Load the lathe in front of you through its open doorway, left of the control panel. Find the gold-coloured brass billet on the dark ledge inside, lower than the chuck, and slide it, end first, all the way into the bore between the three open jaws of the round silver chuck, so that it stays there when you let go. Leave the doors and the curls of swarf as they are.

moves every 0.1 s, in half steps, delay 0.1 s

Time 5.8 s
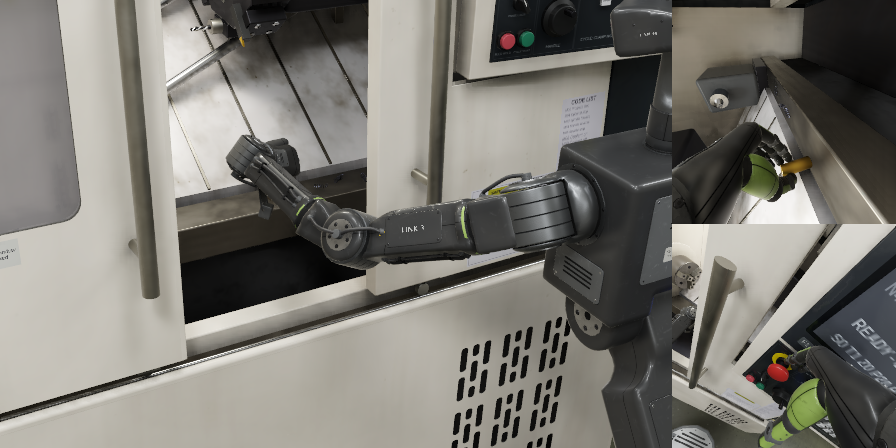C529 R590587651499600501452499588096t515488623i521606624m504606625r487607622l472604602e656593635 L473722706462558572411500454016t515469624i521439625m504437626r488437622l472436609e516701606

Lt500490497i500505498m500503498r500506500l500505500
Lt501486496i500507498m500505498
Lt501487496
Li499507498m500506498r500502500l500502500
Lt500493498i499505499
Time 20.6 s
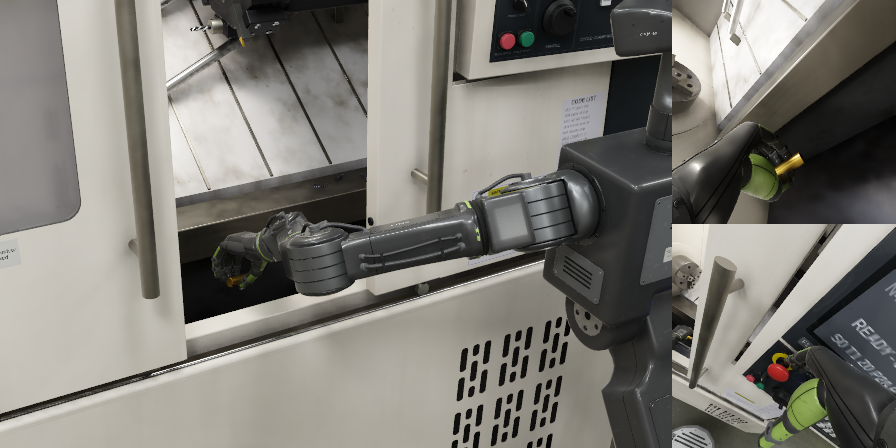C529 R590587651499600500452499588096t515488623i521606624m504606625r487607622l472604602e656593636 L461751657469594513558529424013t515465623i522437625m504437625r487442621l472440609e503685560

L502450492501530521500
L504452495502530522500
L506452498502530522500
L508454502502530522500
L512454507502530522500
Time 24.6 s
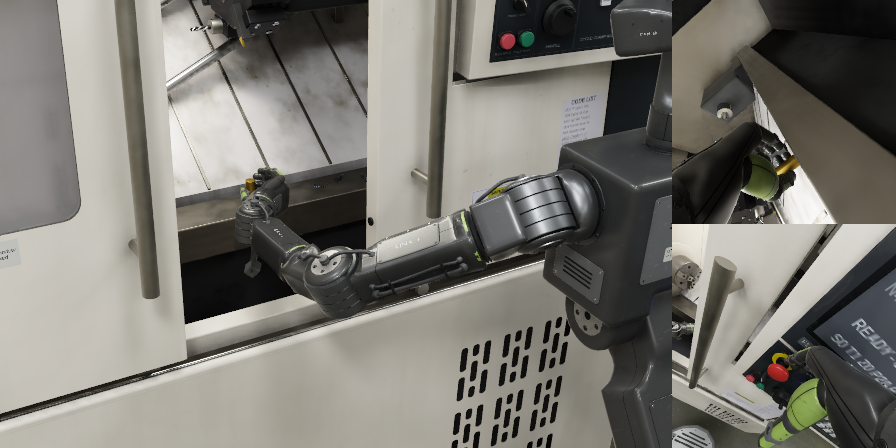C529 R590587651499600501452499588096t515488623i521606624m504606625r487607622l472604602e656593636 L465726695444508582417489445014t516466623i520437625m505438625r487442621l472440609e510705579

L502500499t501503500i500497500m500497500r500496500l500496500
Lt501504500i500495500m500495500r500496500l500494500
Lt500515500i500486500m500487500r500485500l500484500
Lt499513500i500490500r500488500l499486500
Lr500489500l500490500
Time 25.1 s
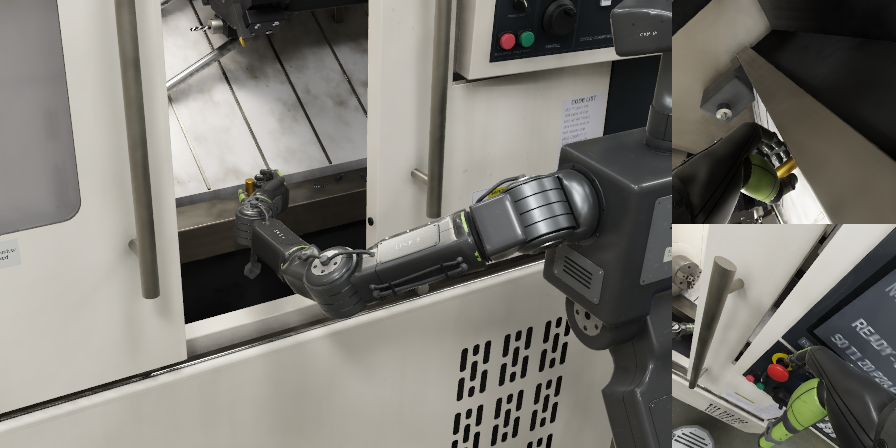C529 R590587651499600500452499588096t515488623i521606624m504606625r487607622l472604602e656593636 L465727695444508582417489445028t516473624i521430625m505431625r487435622l472432609e510705580

Lt499503500r500494500
hold
hold
L504492500494498494500
L504488500486498485500
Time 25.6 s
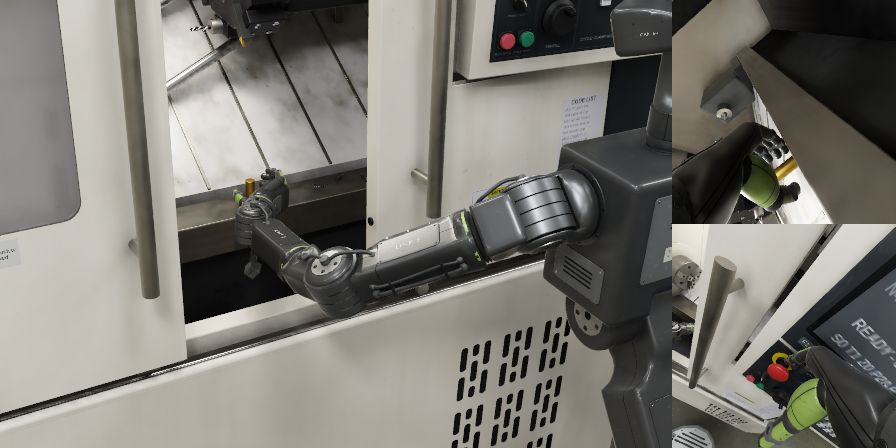C529 R590587651499600501452499588096t515488623i521606624m504606625r487607622l472604602e656593636 L465726695444509582417489445044t515483624i521424625m505424625r487423621l472422609e509704579

L504486500480500480500
L504486502479500478500
L504486502478498476500
L503486501476498475500
L503486501475498476500
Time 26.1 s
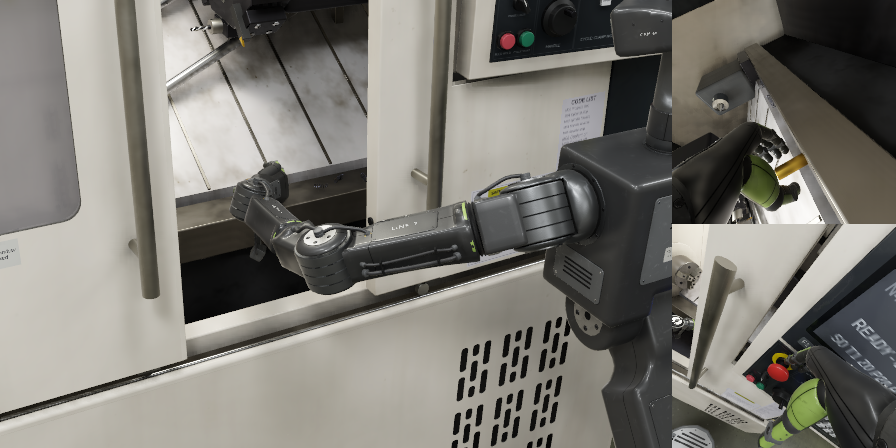C529 R590587651499600501452499588096t515488623i521606624m504606625r487607622l472604602e656593636 L465725696446532578417494445044t515483624i521424625m505424625r487423621l472422609e505694581

L503486501476498478500
L504486502481500481500
L503488501485500484500
hold
hold
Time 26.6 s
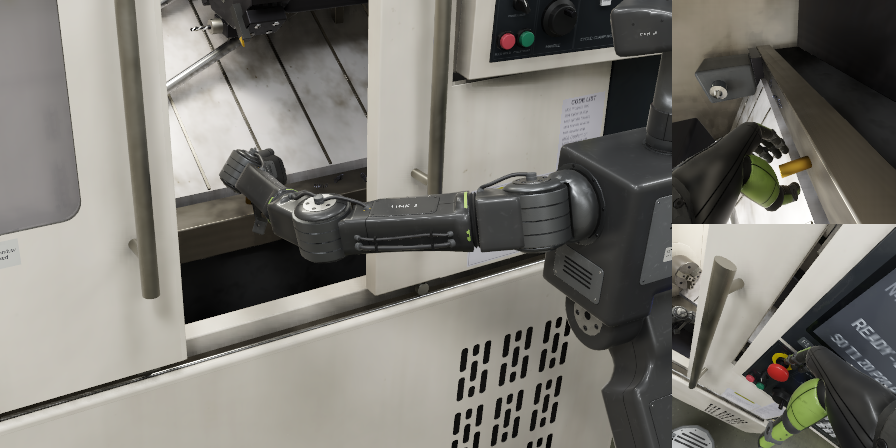C529 R590587651499600501452499588096t515488623i521606624m504606625r487607622l472604602e656593636 L465723696455557568417500445044t515483624i521424625m505424625r487423621l472422609e504684587

hold
hold
L502496499t500496500i500504500m499504500r500504500l501504500
L500496500i500502500m499500500r500505500l501505500
Lt500496500i500504500m500503500l500503500
Lt500489500i500511500m500511500r500512500l500511500
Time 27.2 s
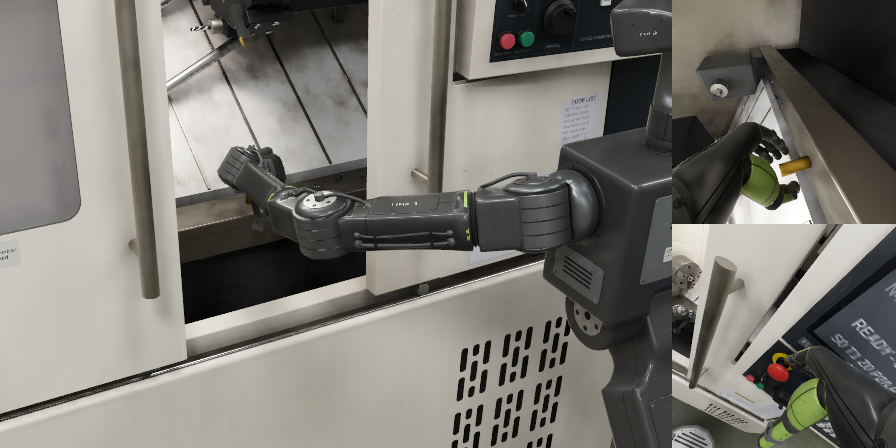C529 R590587651499600501452499588096t515488623i521606624m504606625r487607622l472604602e656593636 L465723696455557568417500445039t515479624i521426625m504425625r487427621l473426609e504684588

Lr500512500l500511500
Lt500490500i500510500m500511500r500505500l500507500
Lt500497499i500502499m501500500r500503500l500504500
Lt501492498i500504499m500500499r500503500l500503500
Lt501487496i500507498m500501499
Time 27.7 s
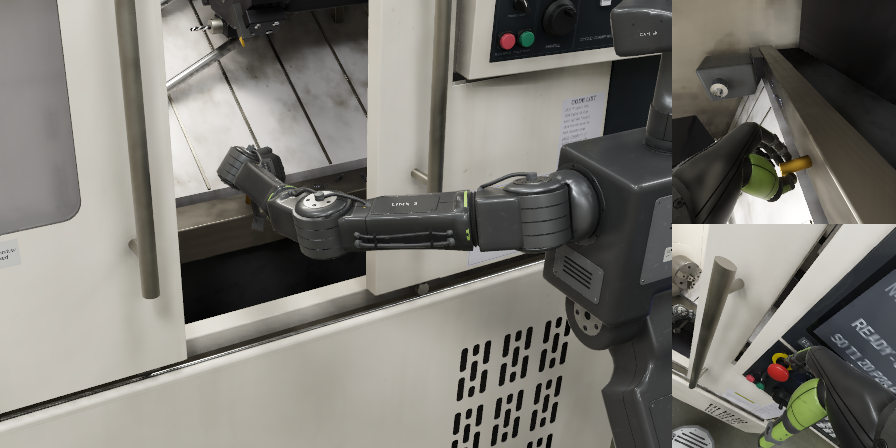C529 R590587651499600501452499588096t515488623i521606624m504606625r487607622l472604602e656593636 L465723696455557568417500445017t515469624i521437625m504436625r487437622l472436610e504684588

Li500507498
Li500509497m500503499r500502500l500502500
Lt501489497i500510497m500504499
hold
Lr500501500
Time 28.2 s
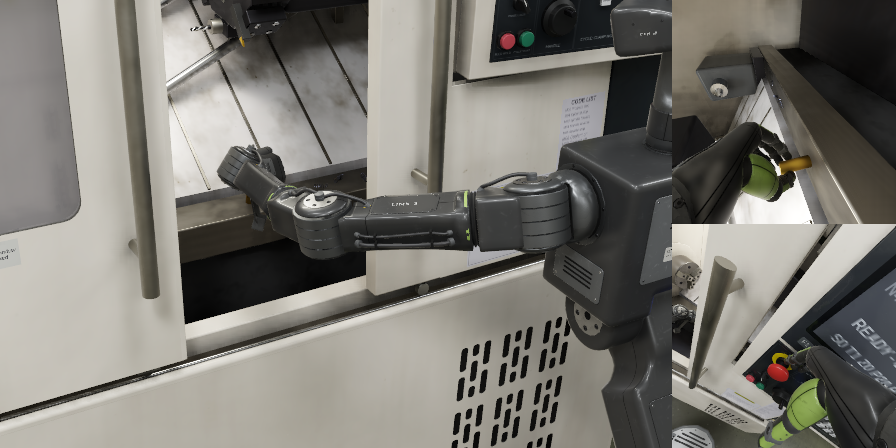C529 R590587651499600501452499588096t515488623i521606624m504606625r487607622l472604602e656593636 L465723696455557568417500445014t515466623i521438625m504438624r487442622l472440610e504684588

L503494498
L502476499498498504500
L500452500494498509500t502488496i499510497r500501500l500501500
L501434502490498518500
L498430501484498527500
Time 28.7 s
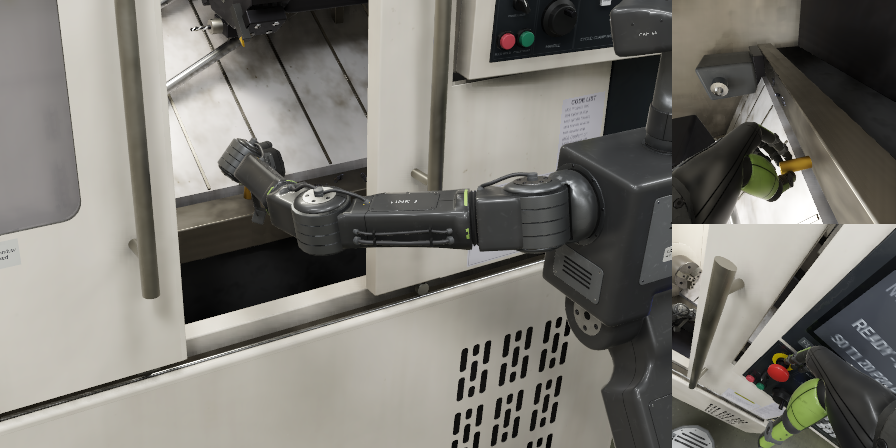C529 R590587651500600501452499588096t515488623i521606624m504606625r487607622l472604602e656593636 L464717696452557566417495444014t515466624i522438625m504438624r487443622l472441610e503678587

L494434502482498531500
L489444502481498534500
L488454503481498534500
L487458501481496534500
L487462501481496534500
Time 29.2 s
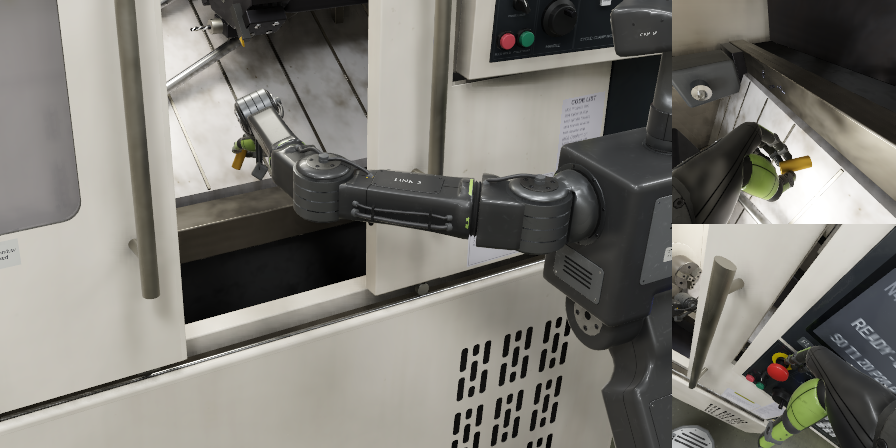C529 R590587651499600501452499588096t515488623i521606624m504606625r487607622l472604602e656593636 L460702696434550556425461446013t516466623i521438625m504438624r487443622l472441610e503666591

L486466500481496534500
L483470499482498531500
L480472499482498531500
L479474497481496534500
L478476495481496534500
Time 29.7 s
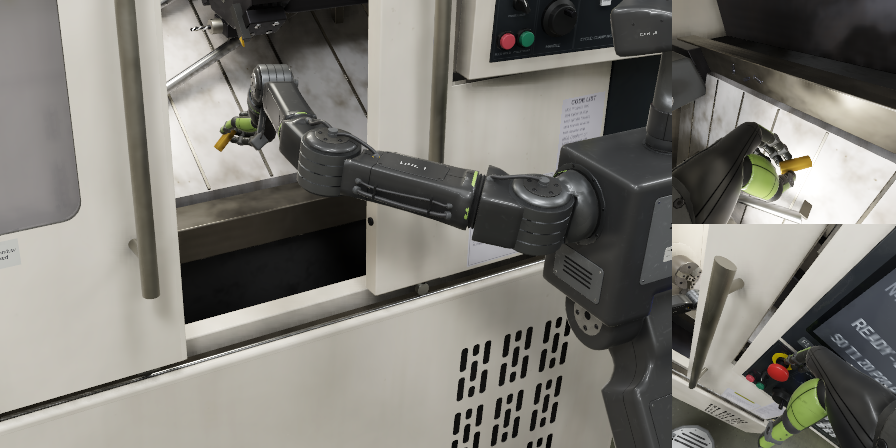C529 R590587651499600501452499588096t515488623i521606624m504606625r487607622l472604602e656593636 L454694696419537546443432454013t516466623i521438625m504438624r487443622l472441610e505659596

L476478496481498534500
L472480494481498534500m500504499
L471482492481496534500
L467484490481496534500
L464486488483496533500
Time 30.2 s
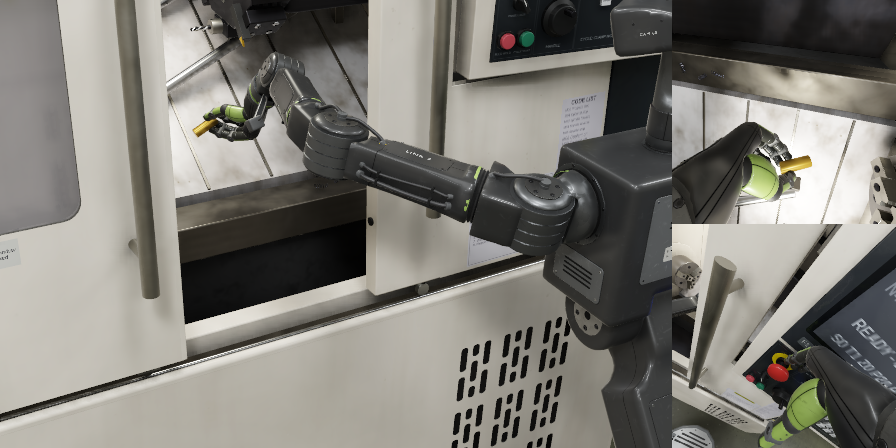C529 R590587651499600501452499588096t515488623i521606624m504606625r487607622l472604602e656593636 L446689694410519539467412466013t516466623i521438625m504438625r487443622l472441610e507656600

L458486482483496533500
L453488478481498534500e505496516
L446490475480498532500
L448490472486498526500
L457496473492498517500
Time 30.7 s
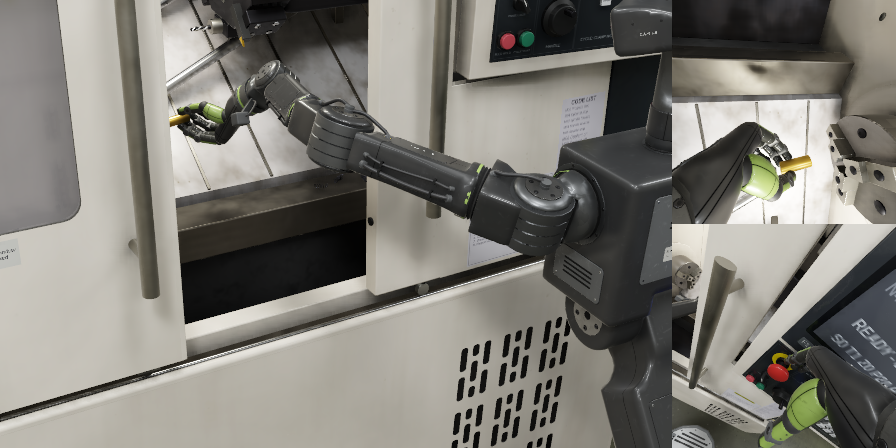C529 R590587651499600501452499588096t515488623i521606624m504606625r487607622l472604602e656593636 L431685689407496535499401484013t516466623i521438625m504438625r487443622l472441610e509656604

L470496479495498508500
L488496489
L500496496
Lt500489497i499511497m501504498
hold
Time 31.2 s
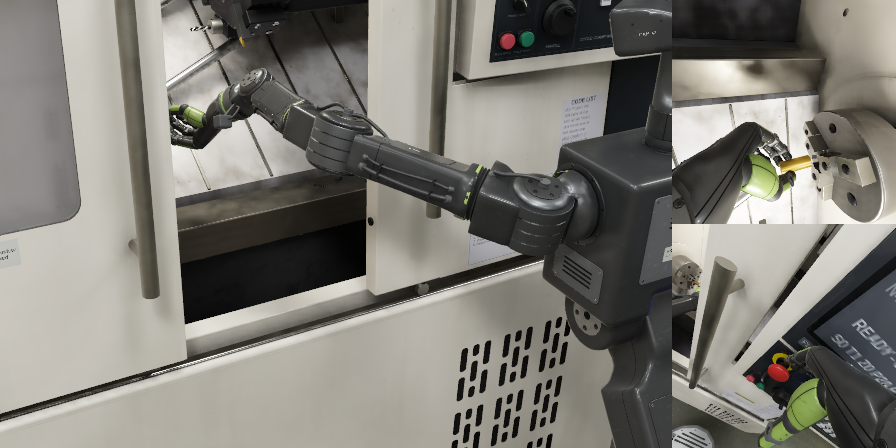C529 R590587651499600501452499588096t515488623i521606624m504606625r487607622l472604602e656593636 L425685686407492535504401487013t516466623i521438625m504438625r487443622l472441610e508657604

hold
L502494499501504502500
L497490499499508503500
L496490498
L497494495500502500500
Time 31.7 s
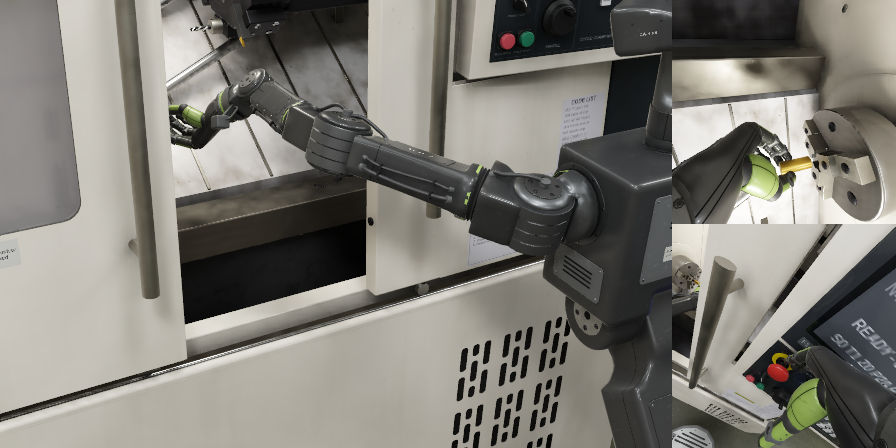C529 R590587651499600501452499588096t515488623i521606624m504606625r487607622l472604602e656593636 L424684686408491538504401487013t515467624i521438625m505439624r487443622l472441610e508657603

L498496494
L498496494
L496496493
L493496493
L489496490
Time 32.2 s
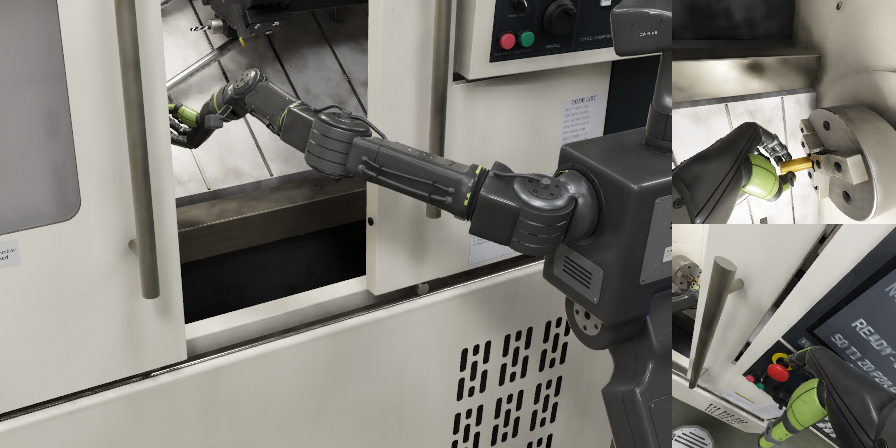C529 R590587651499600501452499588096t515488623i521606624m504606625r487607622l472604602e656593636 L422684684408491538504401487013t515467624i521438625m505439624r487443622l472441610e508658603

L485496488
L484496486
L487496487
L495498492
L498498494
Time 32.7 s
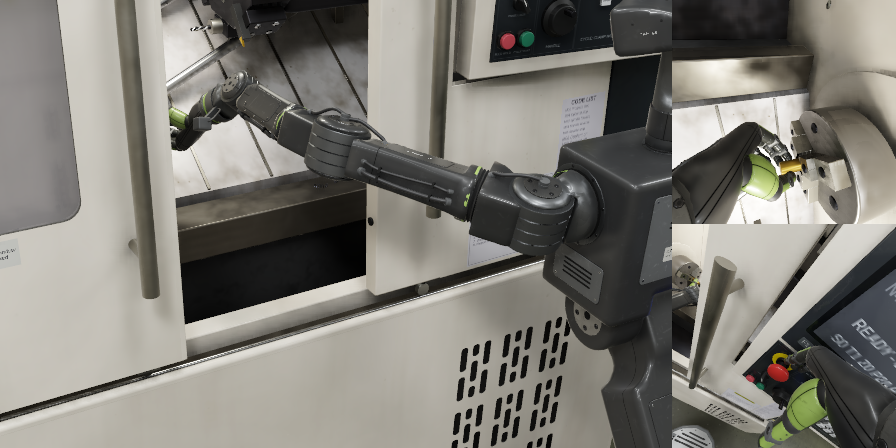C529 R590587651499600501452499588096t515488623i521606624m504606625r487607622l472604602e656593636 L417684682408491538504401487013t515467624i521438625m505439624r487443622l472441610e508659603

hold
hold
Lt501491497i499507497m500503499
Lt500497499i500503499m500501499
Lt500501500i500499500m500499500r500499500l500499500
